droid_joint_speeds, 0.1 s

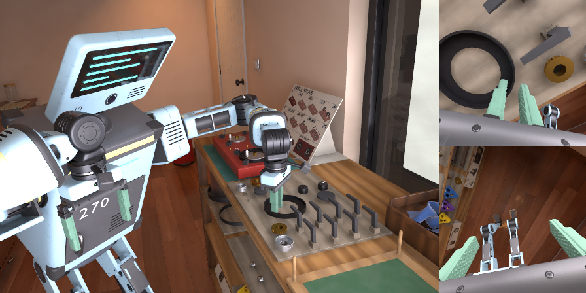R joints 135 45 -75 125 -62 104 -94, 352 -175 1110, 0 0 -100, 0 -100 0, 110. L joints -49 120 75 109 96 -85 51, 478 323 949, 0 0 -100, 6 -100 0, 19. Torso joints 408. Base. Camera 929 -491 1479, -59 74 -33, 79 60 -8

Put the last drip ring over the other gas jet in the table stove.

[0.00, 0.00, 0.00, 0.00, 0.00, 0.00, 0.00, 0.00, -0.03, 0.00, -0.03, 0.01, -0.03, 0.05, 0.01, 0.83, 0.000, 0.000, 0.000, 0.00]
